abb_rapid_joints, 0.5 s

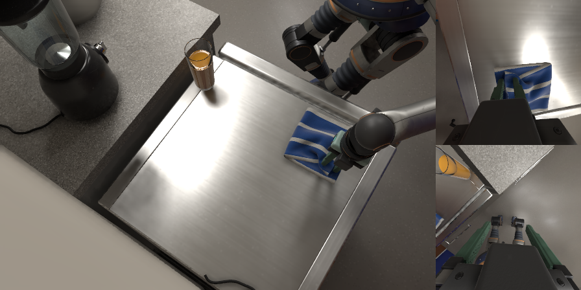R joints 107 5 -74 77 -77 111 -103, 410 16 256, 0 0 -100, 0 -100 0, 80. L joints -41 67 52 99 82 -94 39, 297 547 26, 14 -12 -98, 73 -66 19, 20. Torso joints 311. Camera 550 845 941, 0 -41 -91, -98 19 -9
T_ROB_R: MoveAbsJ [107.1,4.8,-73.6,76.5,-76.6,110.7,-103.3], vmax, fine, tool0;
T_ROB_R: g_MoveTo 80.0;
T_ROB_L: MoveAbsJ [-41.2,66.7,52.2,98.9,82.3,-94.0,39.0], vmax, fine, tool0;
T_ROB_L: g_MoveTo 20.0;
Set_torso [310.6];

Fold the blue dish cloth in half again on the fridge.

T_ROB_L: MoveAbsJ [-41.5,67.4,51.7,98.9,81.7,-94.3,39.6], vmax, fine, tool0;
T_ROB_L: g_MoveTo 10.0;
